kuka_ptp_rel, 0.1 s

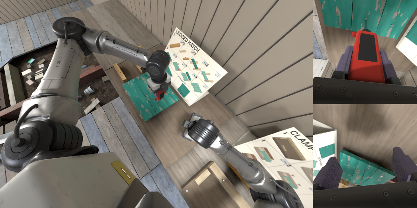R joints 59 25 -75 129 50 -99 -12, 385 -21 191, 28 17 -94, -92 -22 -32, 94. L joints 90 53 -96 125 90 -80 147, 412 197 239, -3 -11 -99, 97 -26 0, 42. Torso joints 344. Base. Head 41 68. Camera 204 38 709, 29 25 -93, 66 -75 0

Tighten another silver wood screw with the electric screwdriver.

R: PTP_REL {A1 0.02, A2 0.08, A3 0.02, A4 -0.08, A5 0.00, A6 0.08, A7 -0.13}
L: PTP_REL {A1 0.67, A2 -1.50, A3 0.86, A4 -2.61, A5 1.38, A6 -0.87, A7 -1.13}
L: GRIP(30.5)
